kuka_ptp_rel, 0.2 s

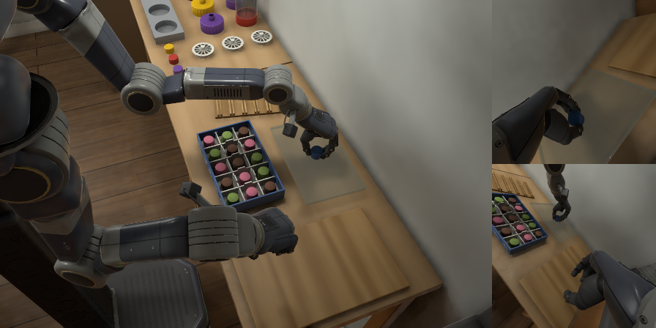R joints 2 2 27 123 28 -98 -42, 379 -260 162, 0 0 -100, 92 39 0, 18, tips 15 24 124, 15 70 125, 6 43 74, -10 40 66, -21 39 60. L joints -20 35 1 56 -1 -54 0, 613 6 46, 0 0 -100, -95 33 0, 19, tips 15 -28 124, 24 -63 126, 6 -61 125, -9 -40 59, -21 -40 54. Torso joints 727. Base. Camera 249 -578 852, 18 59 -79, 96 -29 0

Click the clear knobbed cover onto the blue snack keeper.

R: GRIP(17.7)
L: PTP_REL {A1 -0.10, A2 -0.60, A3 -0.08, A4 5.05, A5 -0.05, A6 -4.21, A7 0.15}
L: GRIP(3.9)
L: SET_ring({ring_x 0.1, ring_y -0.5, ring_z -1.3})
L: SET_little({little_x -0.1, little_y -0.7, little_z -1.0})
